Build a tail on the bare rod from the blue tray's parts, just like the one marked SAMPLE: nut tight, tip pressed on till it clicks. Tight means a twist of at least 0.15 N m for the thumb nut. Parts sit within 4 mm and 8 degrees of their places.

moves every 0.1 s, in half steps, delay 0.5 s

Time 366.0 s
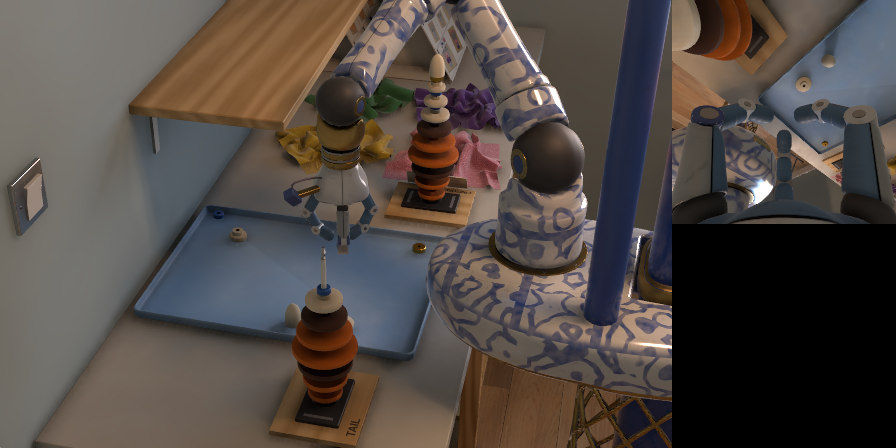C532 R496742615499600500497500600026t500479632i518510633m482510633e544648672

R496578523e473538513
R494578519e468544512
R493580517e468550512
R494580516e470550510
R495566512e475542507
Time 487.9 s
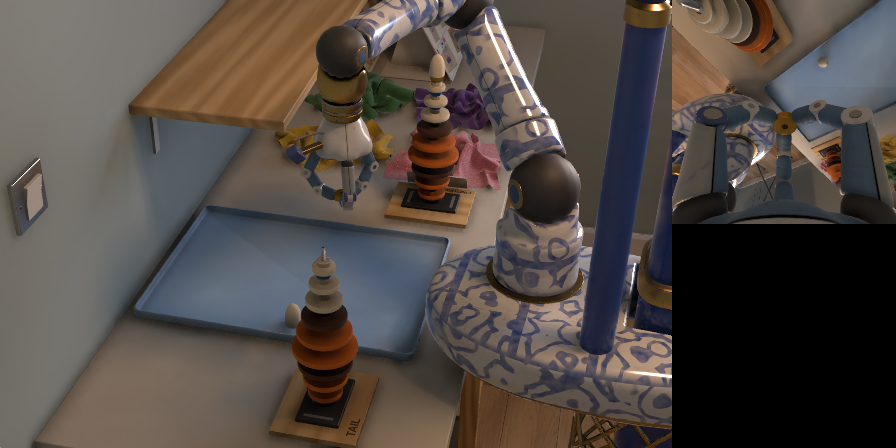C532 R496717608499600500484499599019t500482632i516509631m485508631e548659671

R491512434e468494451
R495524461
R497530482
R501522496
hold
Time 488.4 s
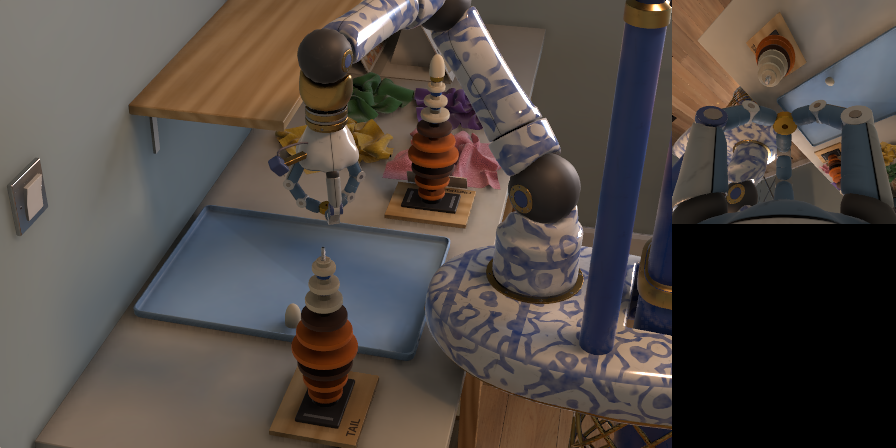C532 R491711584500600500482500598019t500482632i516509631m485508631e534652651

hold
hold
R497504503
R493508505
R493510505
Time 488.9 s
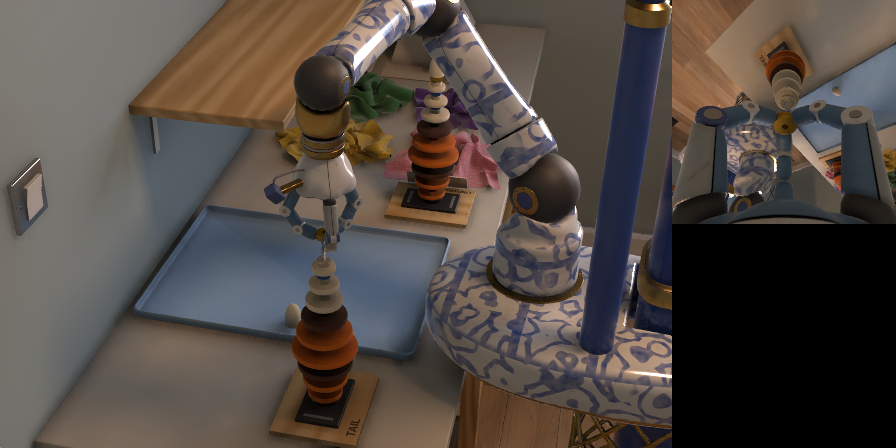C532 R490716578499600500482500598019t500482632i516509631m485508631e531652647

R497508503
R500504500
hold
R500500500
hold
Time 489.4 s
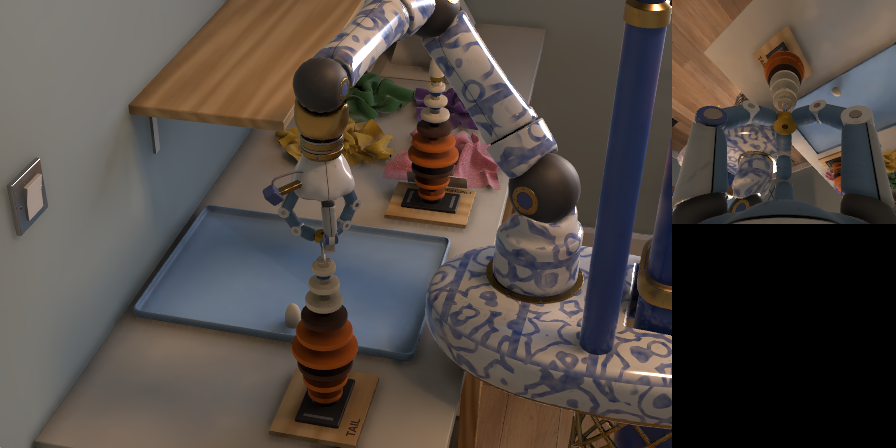C532 R489718579499600500482500598019t500482632i516509631m485508631e531653648

Rt500505496m509495494
R501502498
hold
R503504500
R502504501
R500504500
R500504500
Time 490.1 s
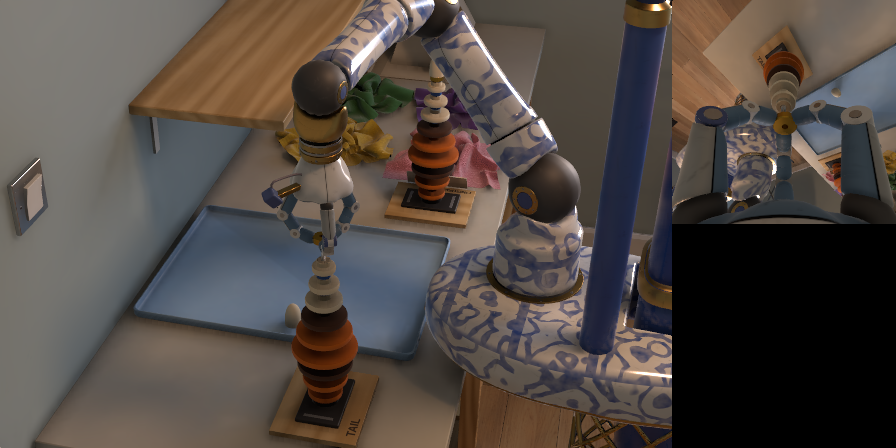C532 R489719579499600500482500598019t500482631i516509631m485508631e531653648

R500504500
R500504500
R500504500
R500504500
R500504500
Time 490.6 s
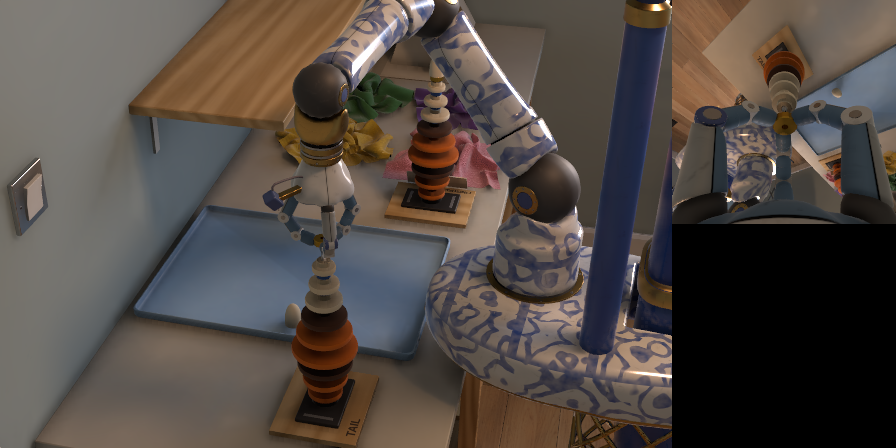C532 R490720579499600500482500598019t500482631i516509631m485508631e531653648

R500504500
R500506500
Rt500503499i494497496m506498497
R500504500
R500504500
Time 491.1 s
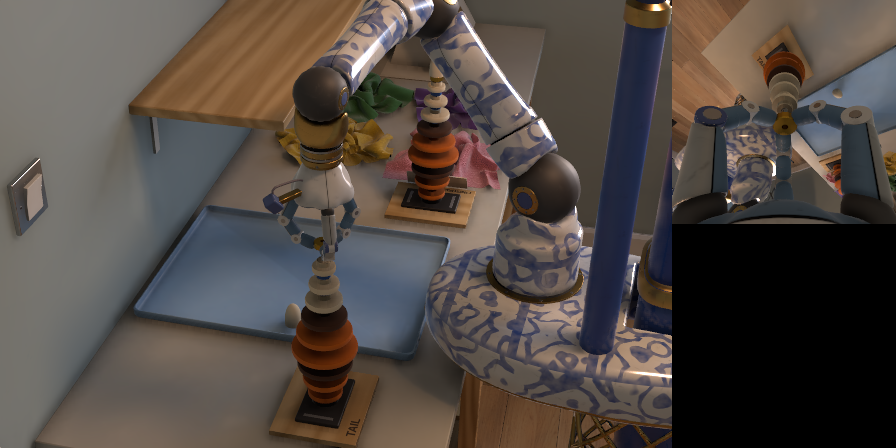C532 R490721579499600500482500598019t500482631i516509631m485508631e531653648

R500504500
R500504500
R500504500
R500504500
R500504500
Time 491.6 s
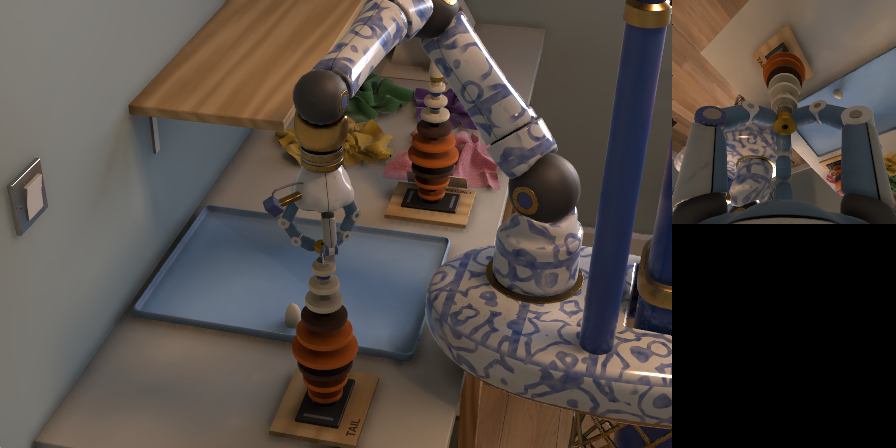C532 R490722579499600500482500598020t500482631i516509631m485508631e531653648

R500506500
hold
R500504500
R500498500
R500498500
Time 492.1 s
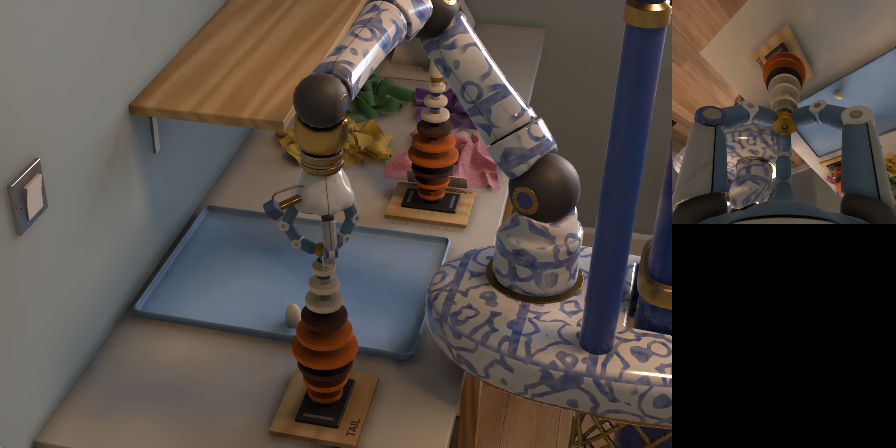C532 R490723579499600500482500598020t500482631i516509631m485508631e531653648

hold
hold
hold
hold
Rt500502499i495497498m505498498
Ri496498498m504499498
Rt500501499
Ri496498498m503499498
hold
Ri497498498
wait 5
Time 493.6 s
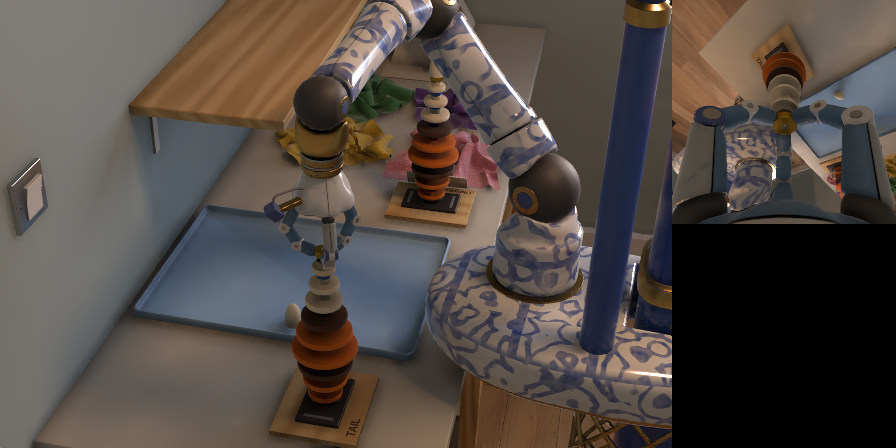C532 R490724579499600500482500598021t500481632i516509632m484508632e531653648

hold
hold
hold
Rt500501500
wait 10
R500500500500506500500
R500500500500518500500
R500500500500528500500
R500500500500532500500
R500500500500532500500
R500498500500532500500
R500498500500532500500
R500500500500532500500t500502499
R500500500500532500500i495499498
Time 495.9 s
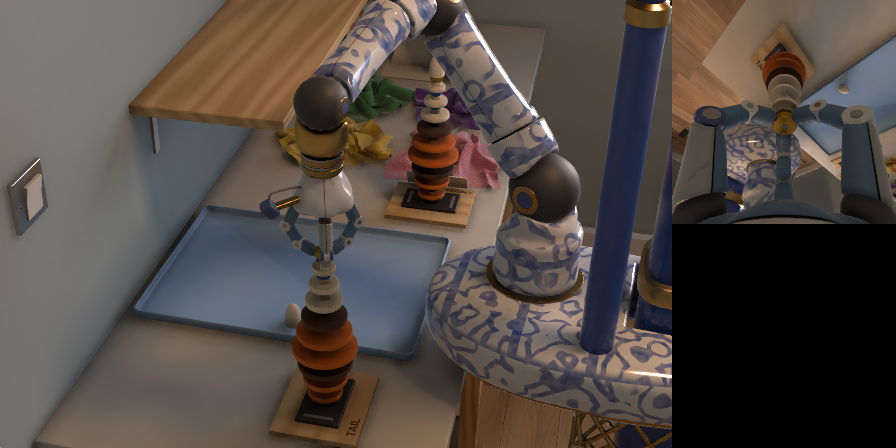C532 R490724579499600500496500600021t500481632i517509632m484509632e532652647

R500500500500530500500
R500500500500532500500m503498498
R500498500500532500500
R500498500500526500500
hold
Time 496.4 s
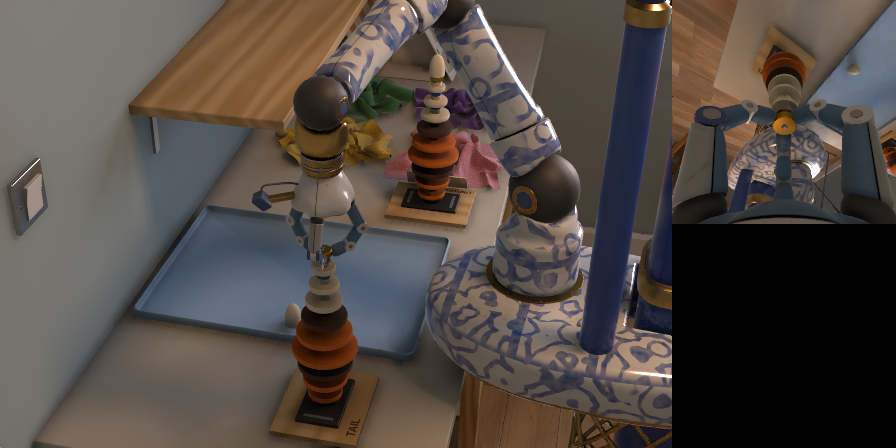C532 R491724579499600500528500596021t500481632i517509632m485509632e537647643

hold
Ri496499498
Rt500501499i498499499m501499499
Rt500499500i501500500m499500500
Ri501501500m499501500
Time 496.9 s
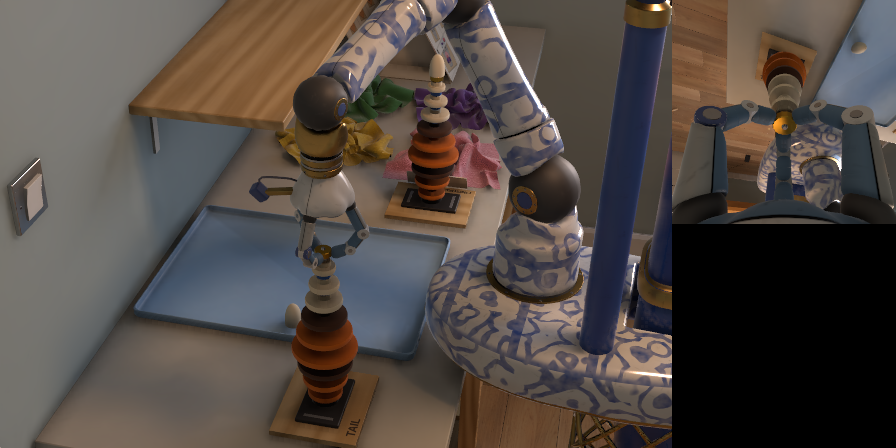C532 R491724579499600500549500587021t500481632i517509632m484508632e540644640

Rt500498500i502501500m498501500
Rt500497500i502502500m498501500
Rt500497500i503502500m497502500
Rt500497500i502501500
Ri501501500
hold
Rm499501501
Rt500500501
hold
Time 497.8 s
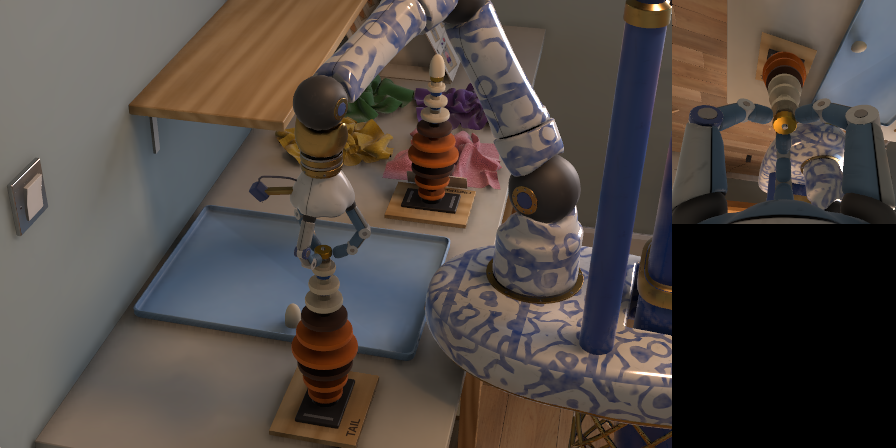C532 R491724579499600500549500587029t500477632i520511632m481510632e540644639

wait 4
R500500500500488500500
R500500500500464500500
R499500502500446500500
R499500502500438500500
R500500500500436500500
R500500500500436500500
R500500500500436500500
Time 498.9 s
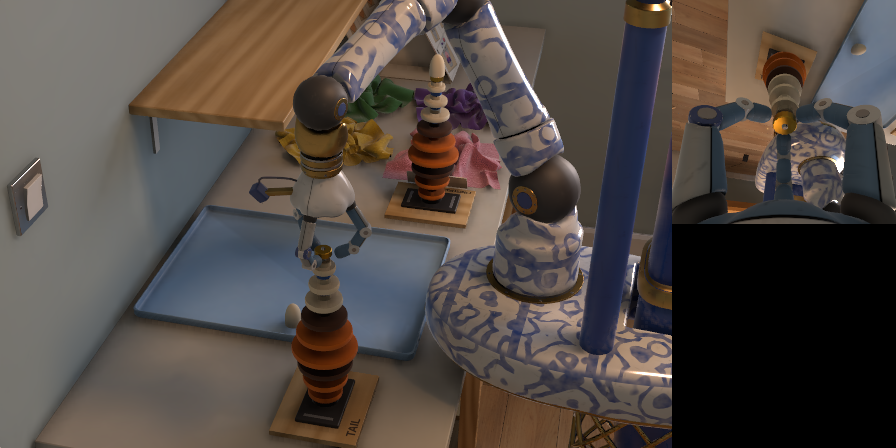C532 R491724579499600500543500590031t500476633i520512632m480512633e540644640

R500500500500436500500
R500500500500436500500
R500500500501436498500
R500500500501438498500
R501500498500438500500
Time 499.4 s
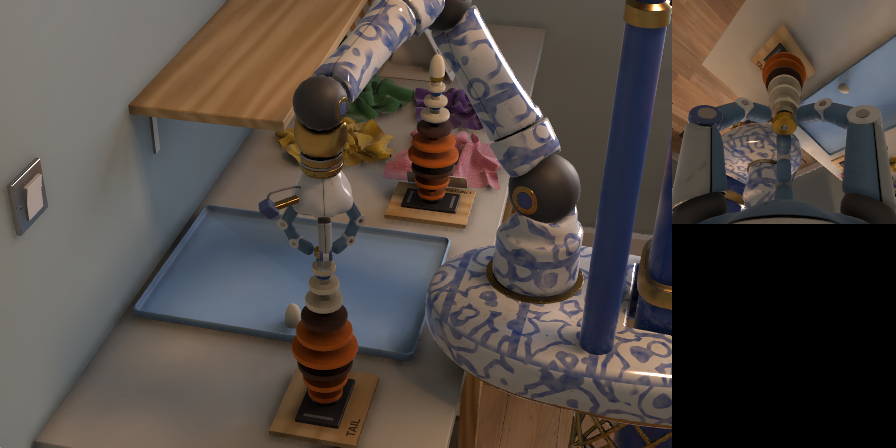C532 R490724579499600500488500599031t500476633i520512632m480512633e535648644

R502500501500436500500
R502500501500436500500
R500500500500438500500
R500500500500438500500
R500500500501436498500
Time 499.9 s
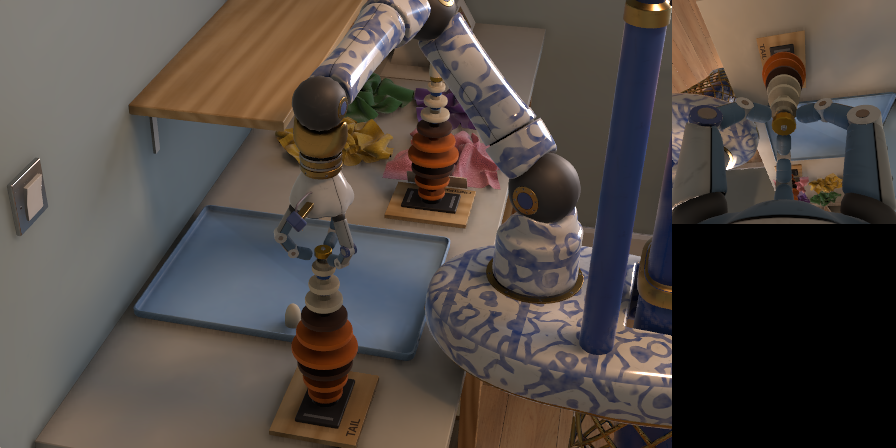C532 R489724579500600500436500576031t500476633i520512632m480512633e530654648

R497500500501436498500
R498498499500436500500
R500498500500436500500
R503500500500436500500
R500500500500438500500
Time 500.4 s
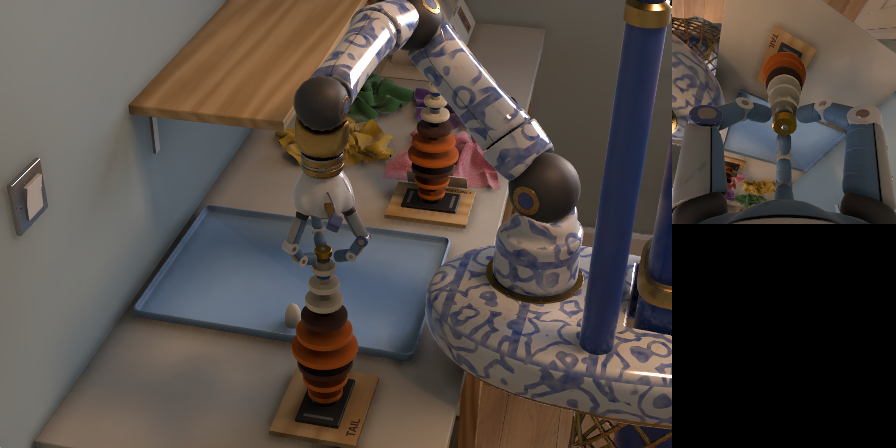C532 R488724578500600499404500528031t500476633i520512632m480512633e525659651

R500500500500438500500
R500500500501436498500
R500500500501436498500
R500500500500438500500
R500500500500438500500
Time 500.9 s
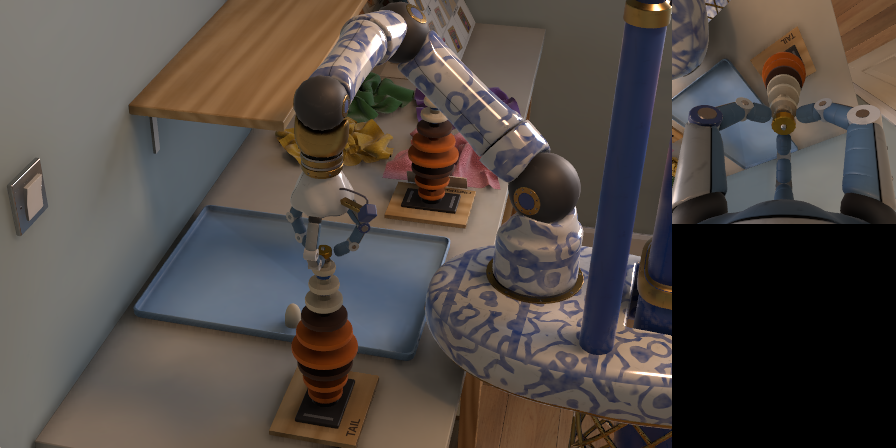C532 R489724577500600500404500471031t500476633i520512632m480512633e520665653

R502500501500448500500
R500500500500472500500
hold
hold
hold
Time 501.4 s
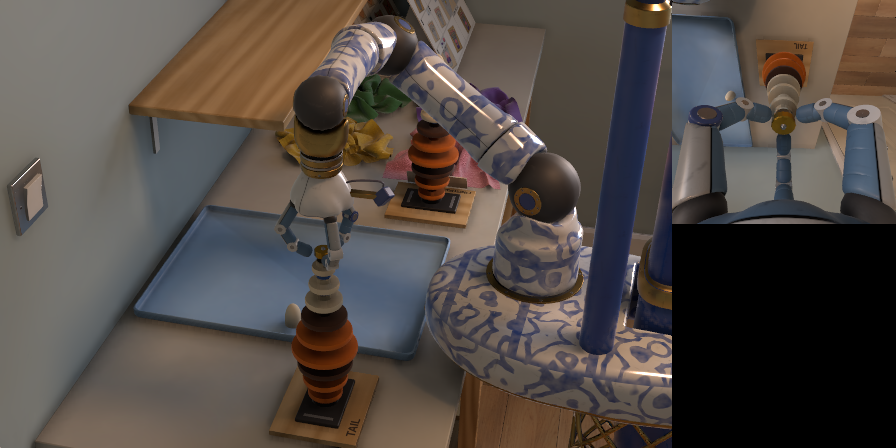C532 R489724576501600500436500423031t500476633i520512632m480512633e516671654

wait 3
R502500501t500505500i496498501m505498500
hold
Rt500505500i496498500m505497500
Rt500504500i495497500m504497500
Rt500499500i495497500m500500499
Rt500500498i498499498m502498498
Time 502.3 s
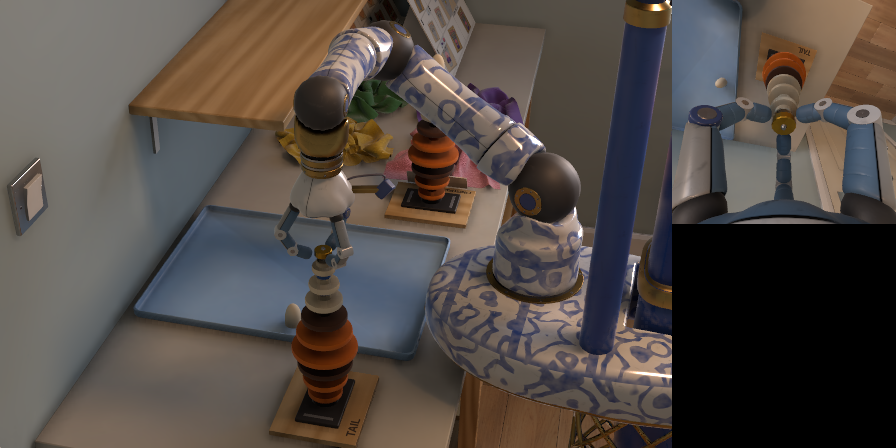C532 R490724576501600500451500413031t500476633i520512632m480512633e515673654

Rt500502497i496498496m505497496
Rm505497497
Rt500502499
R500498500
Ri497498498
hold
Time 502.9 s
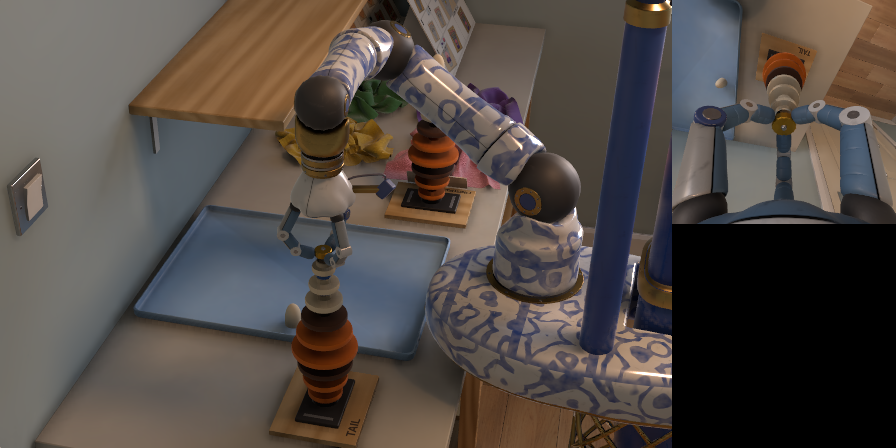C532 R490724576501600500451500413022t500480633i516509633m483510633e515673654

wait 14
R500498500500514500500
R500498500500546500500
R500498500500572500500
R502498501500582500500
R502498501500582500500t500503499i495499498m504497498
R502498501500582500500t500503498i494499497m505496497
R500498500500582500500
R500498500499582502500i494498497
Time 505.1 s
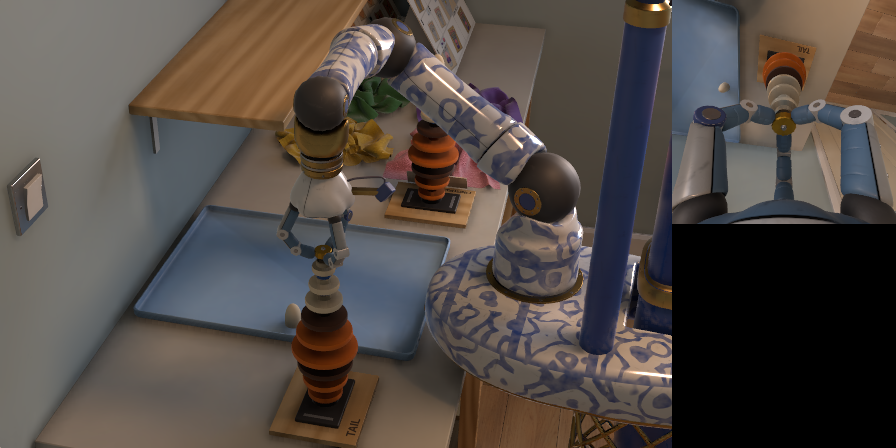C532 R489724576501600500433501425021t500481632i516508632m484509632e518669653

R500498500499582502500
R502498501500582500500
R500498500500582500500
R500498500500582500500
R502498501500580500500
